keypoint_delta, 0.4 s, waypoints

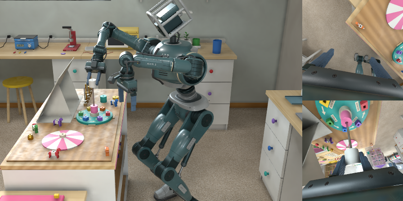R -323 665 1892, -12 70 -71, 99 0 -17, 40. L -106 632 1510, 0 100 0, -50 0 86, 110. Base. Camera 887, 0 38 93, 100 0 0

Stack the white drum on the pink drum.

R499564501512499496492497500 L501500500499500499499500499 B500500500
